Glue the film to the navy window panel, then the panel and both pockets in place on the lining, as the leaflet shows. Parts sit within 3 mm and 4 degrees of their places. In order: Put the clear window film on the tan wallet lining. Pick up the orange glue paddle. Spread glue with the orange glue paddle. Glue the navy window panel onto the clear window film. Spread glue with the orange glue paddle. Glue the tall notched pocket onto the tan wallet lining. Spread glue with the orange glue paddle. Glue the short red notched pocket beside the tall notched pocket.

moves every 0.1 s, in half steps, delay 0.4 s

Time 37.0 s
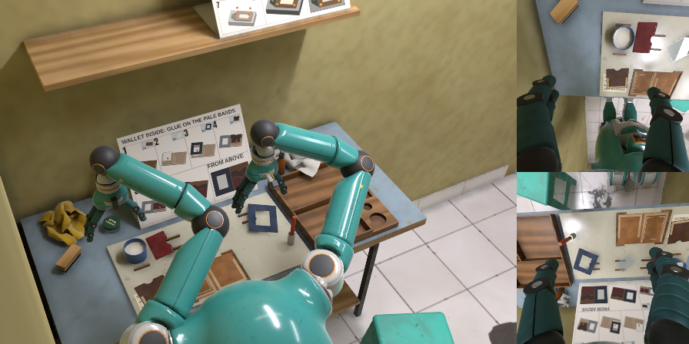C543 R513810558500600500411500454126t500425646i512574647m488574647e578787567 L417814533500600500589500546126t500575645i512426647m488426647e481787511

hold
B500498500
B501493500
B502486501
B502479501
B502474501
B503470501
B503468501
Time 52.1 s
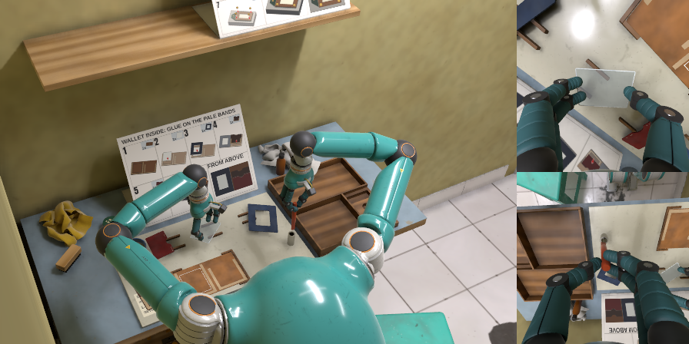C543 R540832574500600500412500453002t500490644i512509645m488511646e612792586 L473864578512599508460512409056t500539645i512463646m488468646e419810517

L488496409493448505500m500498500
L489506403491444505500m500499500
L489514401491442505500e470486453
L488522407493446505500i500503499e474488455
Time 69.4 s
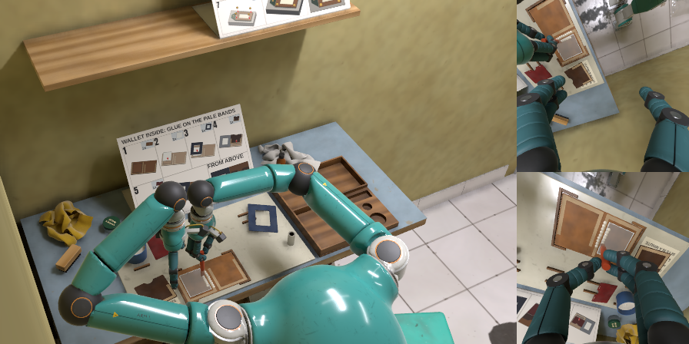C543 R473847539500600500439500421002t500490645i512509646m488511646e541800568 L460810500500600500504500400107t500563646i512439647m488438647e415785450

R493492511
R499482504
R500470500
R500464500
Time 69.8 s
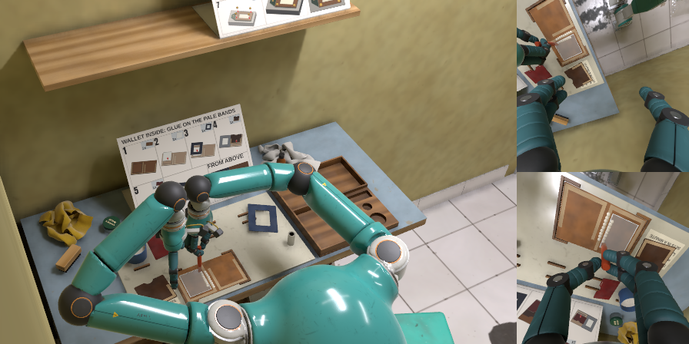C543 R471846543500600500439500421002t500490645i512508646m488511646e541800568 L460810500500600500504500400107t500563646i512439647m488438647e415785450

R500476500
R500492500
Rm500498499
hold
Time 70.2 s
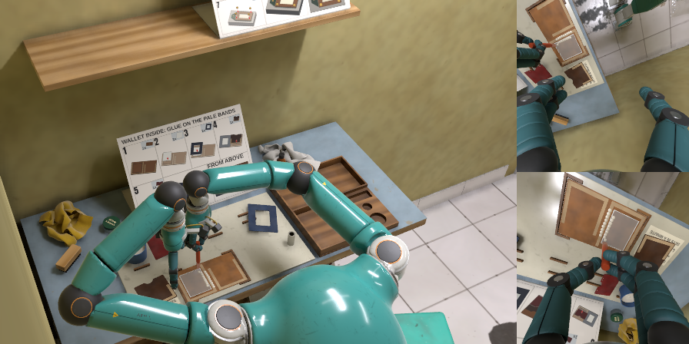C543 R470843545500600500439500421002t500490645i512508646m488511646e541798567 L460810500500600500504500400107t500563646i512439647m488438647e415785450

hold
hold
hold
hold
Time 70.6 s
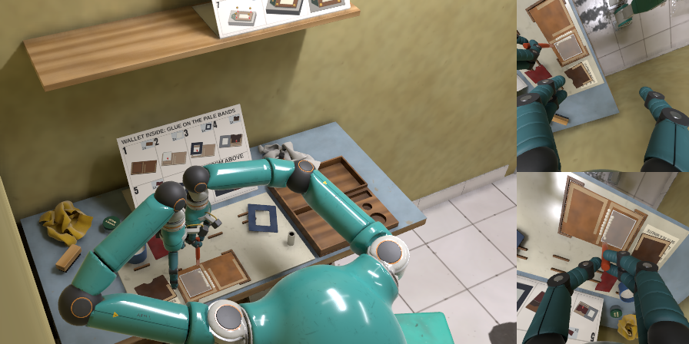C543 R470840545500600500439500421002t500490645i512508646m488511646e540796566 L460810500500600500504500400107t500563646i512439647m488438647e415785450

hold
R515500494
R533500490
R550500483
R565500475500498500500e543498533 L502500502
R584500467e553496535 L507506511
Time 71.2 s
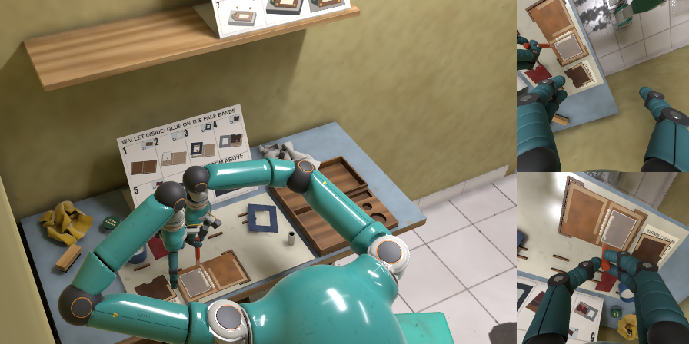C543 R471840545500600500439500421003t500490645i512509646m488511646e540796566 L460810500500600500504500400107t500563646i512439647m488438647e415785450

R600500463e559498537 L515514524
R606502460498498498500e559498533 L528522543
R608500460 L538530558500500502500
R610500460500498498500 L546538573
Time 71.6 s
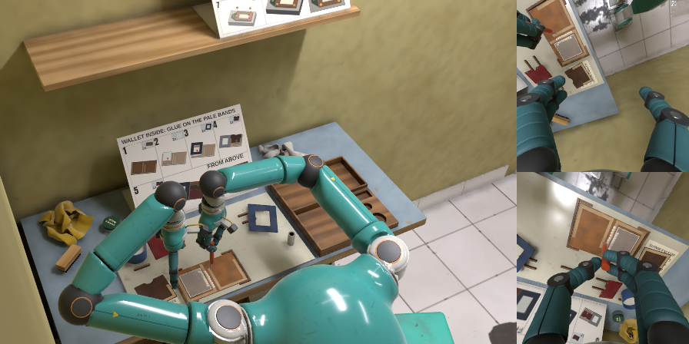C543 R483840540499600501440500420003t500490645i512509646m488511646e547796572 L460810500500600500504500400107t500563646i512439647m488438647e415784450

R606500462500498498500 L553546584500500502500
R591500468 L558548589500500502500
R573500474 L558548589502500504500i500499500
R554498479 L558548589502500504500
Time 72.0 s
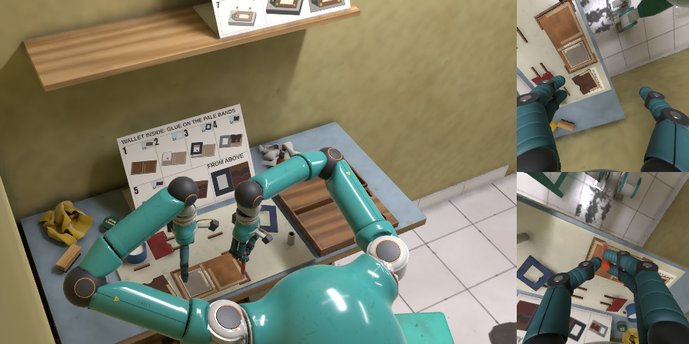C543 R507840532499600501440500420003t500490645i512509646m488511646e561796580 L467816510499600500504500400107t500563646i512439647m488438647e415784461

R536498485 L560550591e551512594
R517500492 L558550591502500504500
L556546590
L558546589502500504500
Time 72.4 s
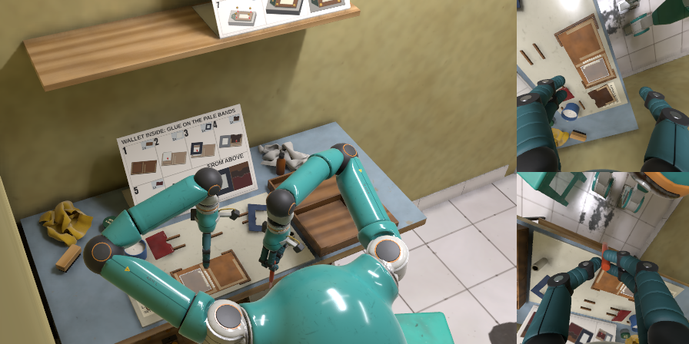C543 R525840526499600501441500419002t500490645i512509646m488511646e570794583 L479826530497600499504500400107t500563646i512439647m488438647e421787486

L558548589
L558548589502500504500
L558548591
L558548591502502504500
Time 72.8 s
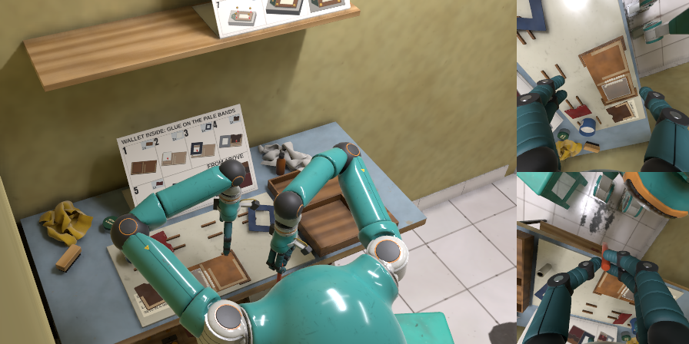C543 R529840524500600500441500419002t500490645i512509646m488511646e572794584 L491837550494600499504500400107t500563646i512438647m488438647e432791506

L558550591e591524551
L558548591502500502500e598522544
L556546590502500504500e606526537
L548540578e600520525
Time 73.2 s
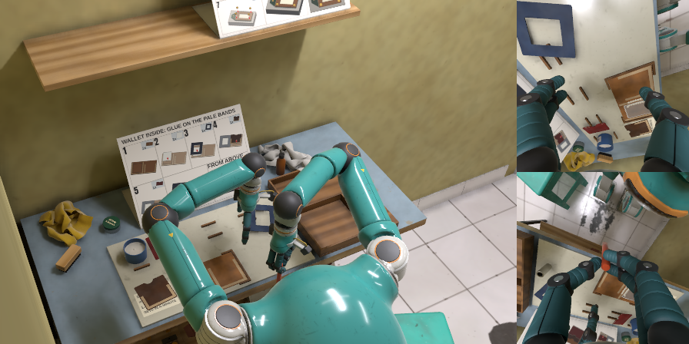C543 R529840524500600500441500419002t500490645i512509646m488511646e572794584 L502847567492600499504500400107t500563646i512438647m488438647e449797522

L541532565e591518514
L528520549e572516509
L518516530
L506506517
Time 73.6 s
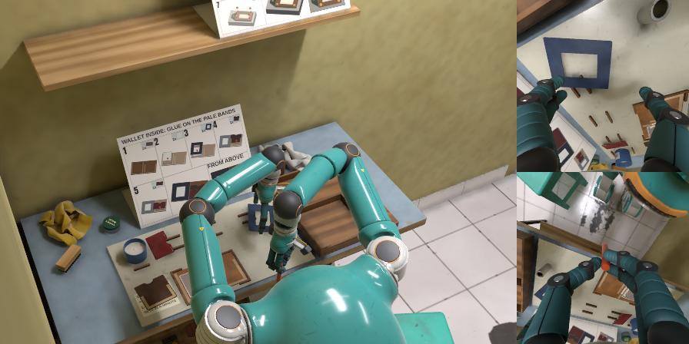C543 R529840524500600500441500419002t500490645i512509646m488511646e572794584 L515858587489599499504500400107t500563646i512438647m488438647e471802532

hold
hold
hold
L498514500
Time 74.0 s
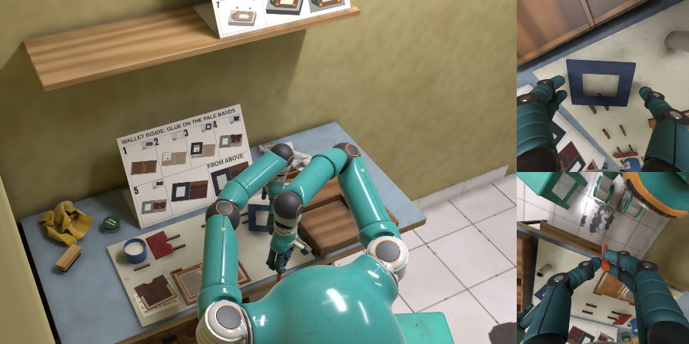C543 R529840524500600500441500419002t500490645i512509646m488511646e572794584 L522863598489599500504500400107t500563646i512438647m488438647e488806535

L496526501
L496532501
L496528501
L496520501
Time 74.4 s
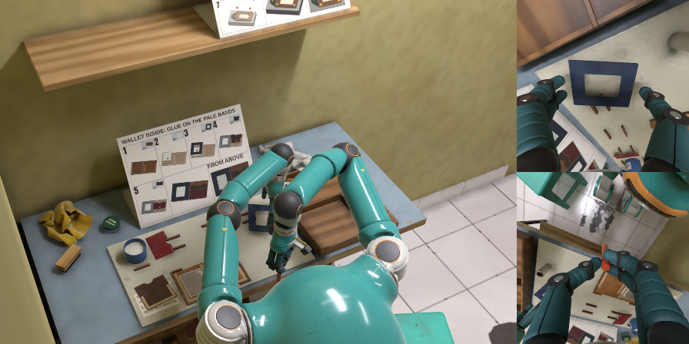C543 R529840524500600500441500419002t500490645i512509646m488511646e572794584 L522863599489599500504501400107t500563646i512438647m488438647e489807535

L498512500
hold
Rt500503498m500498500 L500502500
hold
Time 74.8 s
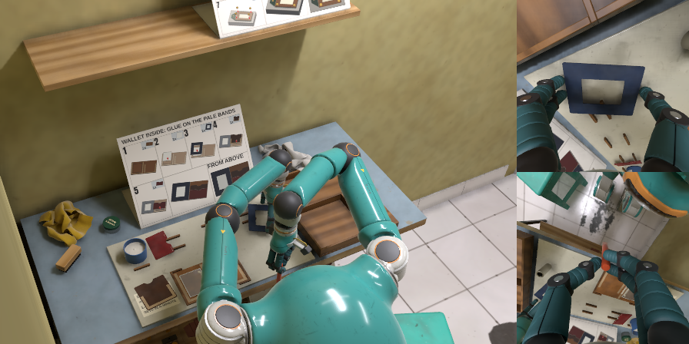C543 R529840524500600500441500419002t500490645i512509646m488511646e572794584 L521870599489599500504501400107t500563646i512438647m488438647e488810535

hold
Li500508500m500505500
Li500510500
Rm500497499 Li500504500
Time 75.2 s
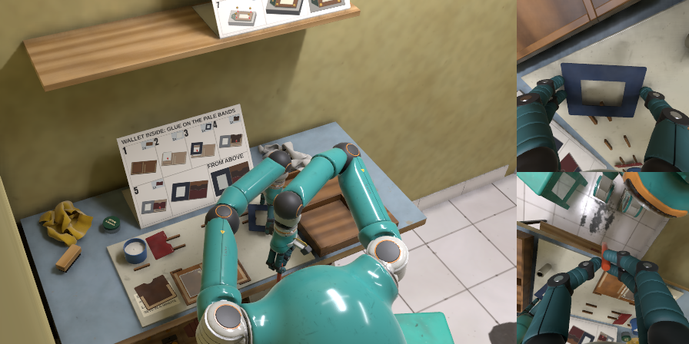C543 R529840524500600500441500419002t500491645i512509646m488511647e572794584 L521871599489599500504501400108t500563646i512438647m488438647e487811535

Li500505500m500505500
Li500504500m500505500
Lm500505500
Lt500495501
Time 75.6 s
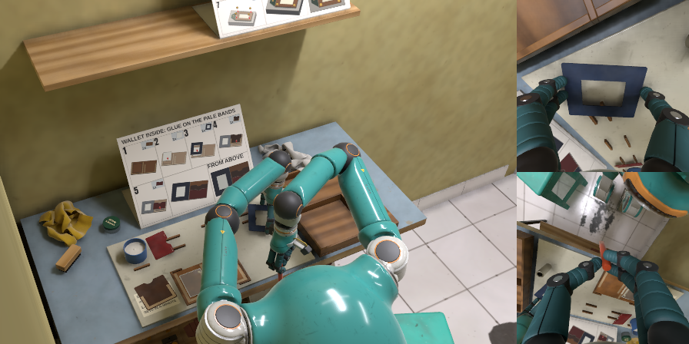C543 R529840524500600500441500419002t500491645i512509646m488511647e572794584 L521871599489599500504501400105t500563646i512442647m488440647e487811535

Lt500490501i500506501m500505501
Lt500486501i500509501m500508501
L500500500
L500498500t500490501
L500498498
L500494500
L500490500
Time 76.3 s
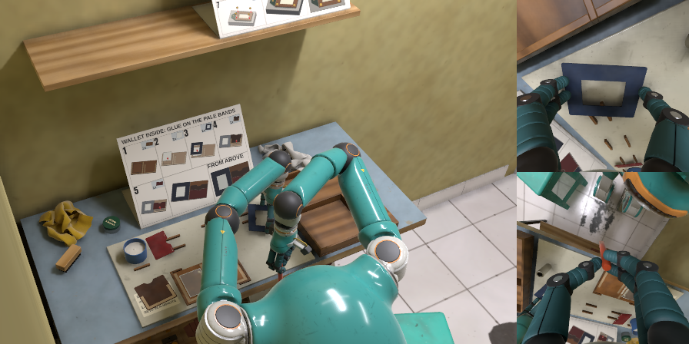C543 R529840524500600500441500419002t500491645i512509646m488511647e572794584 L521871599489599500504501400099t500561646i512445646m488445646e487811535

L502486500
L500484500
L500480500t500495500i500504500m500503500
L500476500
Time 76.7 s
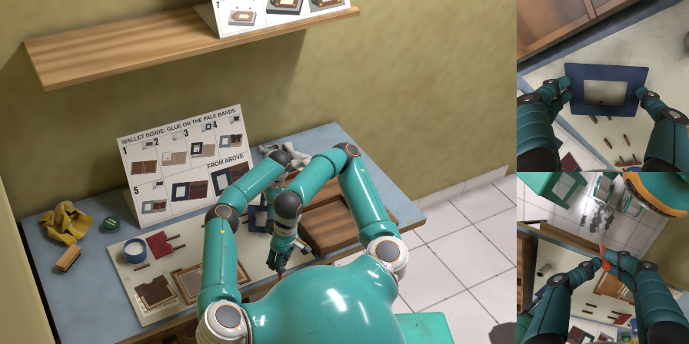C543 R529840524500600500441500419002t500491645i512509646m488511647e572794584 L521870599489599500504501400092t500557646i512448647m488448647e487810535

L493476491502498500500t500496500
L479478475502494500500i500503500m500502500
L460482457500490498500t500497500e416482487
L446486438499486496500i500502500m500501500e394484479
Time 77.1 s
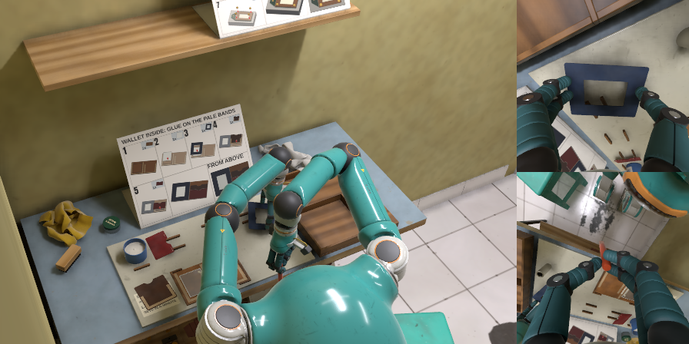C543 R529840524500600500441500419002t500491645i512509646m488511647e572794584 L521866599489599500504501400092t500557646i512448647m488448647e487809535

R500500500 L436488424501484496500i500499500m500499500e381486467
L428492412499482496500e377490453
L517502522498504500500
R500502500
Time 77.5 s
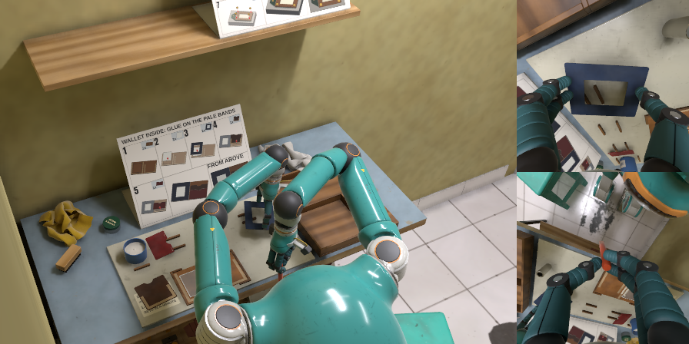C543 R529840524500600500441500419002t500491645i512509646m488511647e572794584 L517862594490599501508502400089t500555646i512449647m488448647e477805534

hold
hold
L498500498502500500500
Rt500502500m500496499 L500500500502502500500t500499500
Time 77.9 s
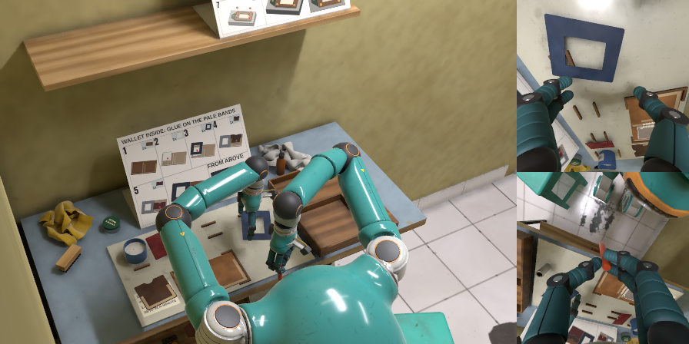C543 R528840524500600500441500419002t500491645i512509646m488511647e572794584 L507860584492600502515503401089t500554646i512448647m488448647e461804529

L502502502500510500500t500495500i500503500m500503500
L502502502498518500500t500499500i500499500m500499500
L500502502498530500500t500496500i500503500m500503500
L500502502498540498500t500501500i500500499m500500499
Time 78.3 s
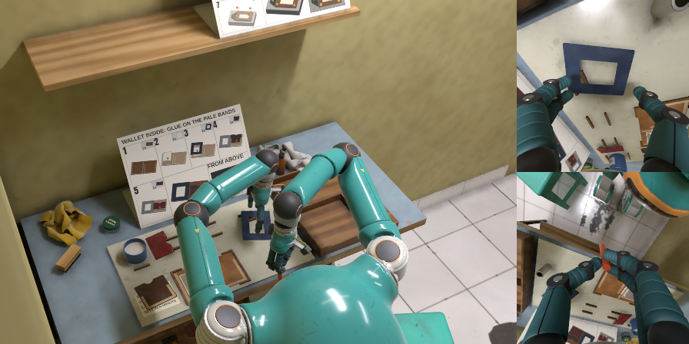C543 R529840524500600500441500419002t500491645i512509646m488511647e572794584 L512861588491600501512502401089t500554646i512448647m488448647e468804532

Rt500501499i500500499m500498499 L502502502498550498500t500497500i500503500m500503500
Ri500501500 L502502502498558498500t500501500i500501500m500501500
L500504500498562498500t500500499
L500504500498562500500i500499500e494500499
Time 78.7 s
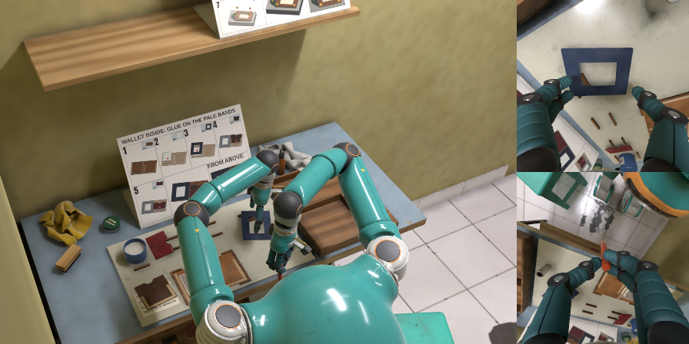C543 R529840524500600500441500419002t500490645i512509646m488511647e572794584 L512861588491600502498502400085t500552646i512449647m488448647e467805532

Rt500502499i500499500m500497498 L500502502498560500500
Rt500503499 L500500502498560500500
L500502502500560500500
Rm500496499 L500504502500562500500t500500501
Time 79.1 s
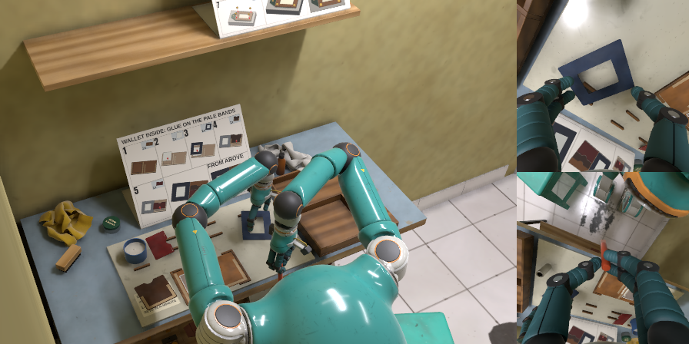C543 R529840524500600500441500419003t500490645i512509645m488511647e572794584 L512862589493600503457500410083t500551646i512451647m488450647e466806531

Ri500499500 L502502502500562500500e496496499
L502502502500558500500
L500502502500550502500
L500504502500540502500
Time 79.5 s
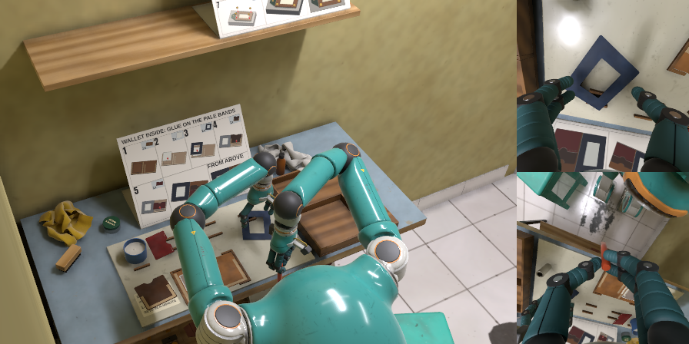C543 R529840524500600500441500419002t500490645i512509646m488511646e572794584 L513862589495600505421499438083t500551645i512450647m488450647e465806531

Rt500502499m500497499 L502502502500530500500
L502502502500520500500
hold
L500500500
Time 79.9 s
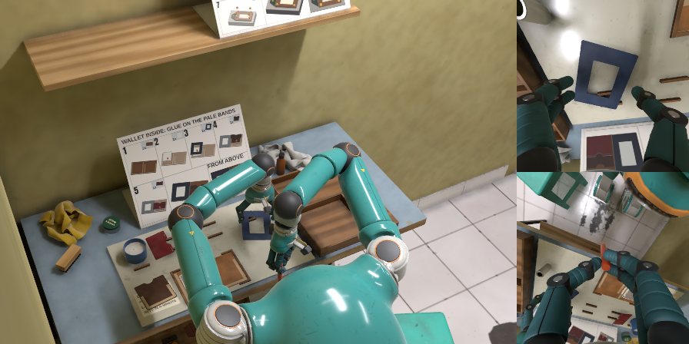C543 R529840524500600500441500419002t500490645i512509646m488510647e572794584 L513862589497600507404499473083t500551646i512450647m488450647e464807531

hold
hold
L498514500
L498528502
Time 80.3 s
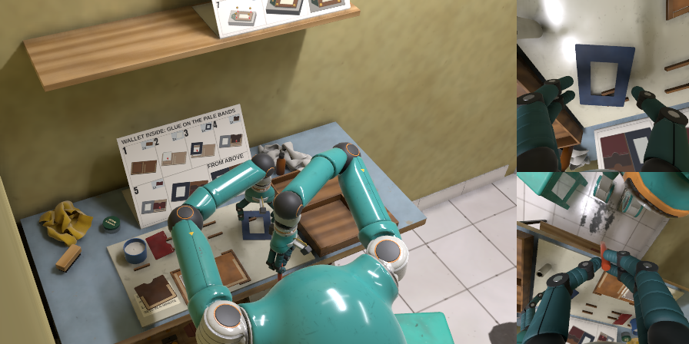C543 R529840524500600500441500419002t500490645i512509646m488511647e572794584 L513863590498600507400498493083t500551646i512450647m488450647e464807531

L498532502
L500528502
L500522502
L500514502
L500506500
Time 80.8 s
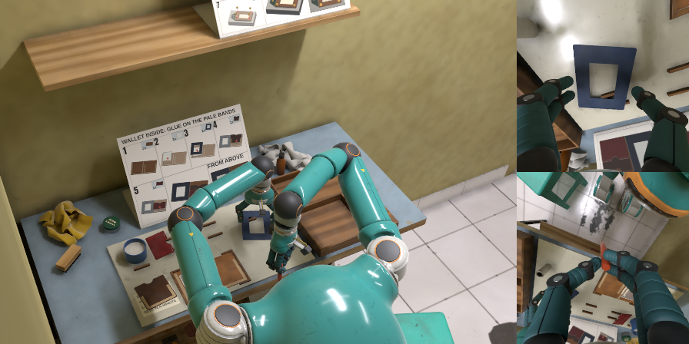C543 R529840524500600500441500419002t500490645i512509646m488511647e572794584 L513866590498600507400498493083t500551646i512450647m488450647e463809531

hold
hold
Li500504500m500504500
Li500505500m500505500
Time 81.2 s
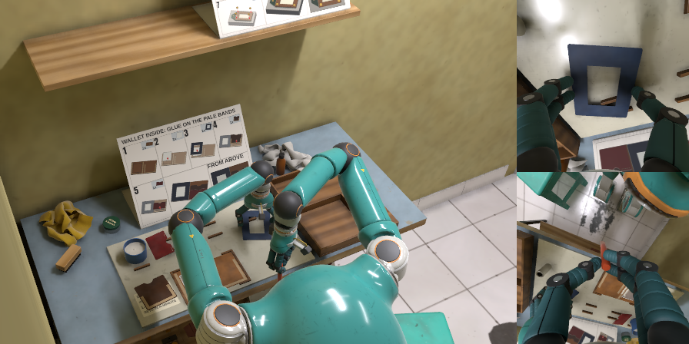C543 R529840524500600500441500419002t500490645i512509646m488511647e572794584 L513870590498600507400498493083t500551646i512450647m488450647e464812531

hold
Li500505500m500505500
Li500505500m500505500
Li500505500m500505500
Lt500498500i500501500m500501500
Lt500494500i500503500m500503500
Lt500492500i500504500m500504500
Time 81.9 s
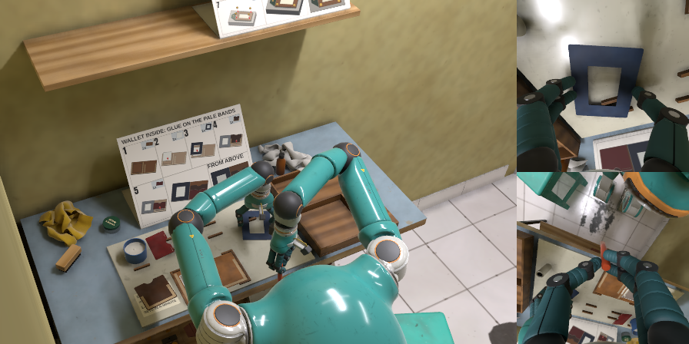C543 R529840524500600500441500419002t500490645i512509646m488511647e572794584 L513870590498600508400498493081t500552646i512453646m488453647e464812531

L498502500
L498500500t500492500i500505500m500505500
L498498500t500492500i500506500m500506500
L498496500t500492500i500507500m500507500
L500494500t500494500m500506500
L500488500i500505500
L500484500i500505500
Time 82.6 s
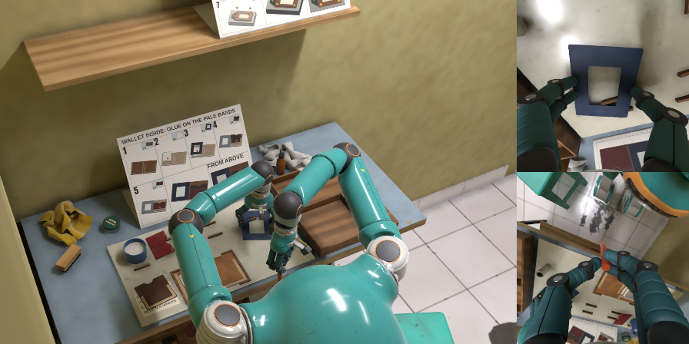C543 R529840524500600500441500419002t500490645i512509646m488511647e572794584 L513870590498600507400498493077t500550646i512455646m488455646e464811531

L500480500
L500476500
L499474496
L488478483498496500500e481480490
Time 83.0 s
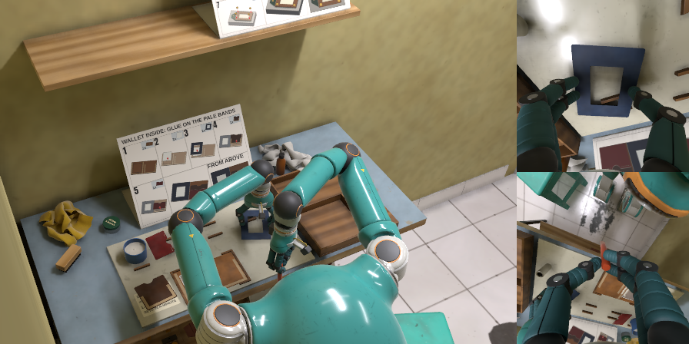C543 R529840524500600500441500419002t500490645i512509646m488511647e572794584 L513869590498600507400498493070t500546646i512458647m488458647e463811531

L474482469498492498500
L460484453498490498500
L448486438498488498500
L440490427498484498500
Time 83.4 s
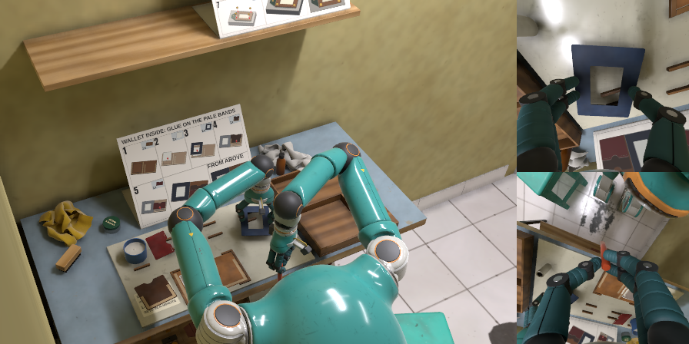C543 R529840524500600500441500419002t500490645i512509646m488511647e572794584 L513864590498600507400498493070t500546646i512458647m488458647e463808531

L433494420496482499500
L433498418496484497500e420496440
L433500418496484497500e423494433
L433506416496482499500e428498429
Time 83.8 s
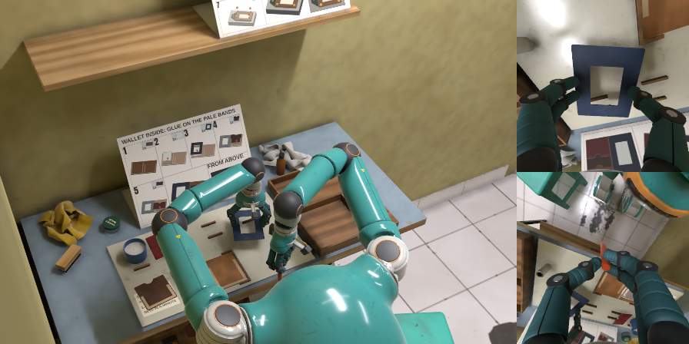C543 R529840524500600500441500419002t500490645i512509646m488511647e572794584 L505860580498600506401499485070t500546646i512458647m488458647e451806525

L433508418496482499500e433496422
L433514418494484499500
L435520420496484499500
L445526431496486499500
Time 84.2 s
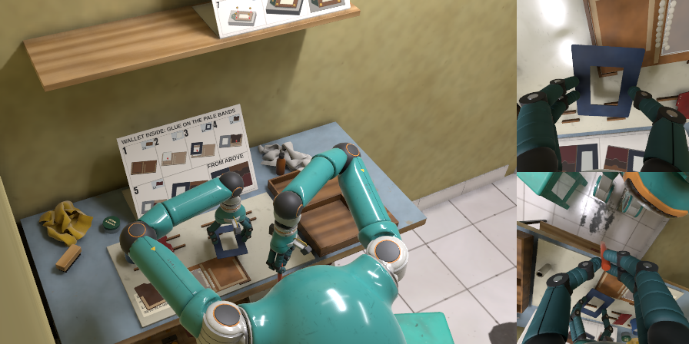C543 R529840524500600500441500419002t500490645i512509646m488511647e572794584 L492859564500600505403501474070t500546646i512458647m488458647e433805511

L457524445496488499500
L471524463496492501500
L481522478498494500500
L491512489
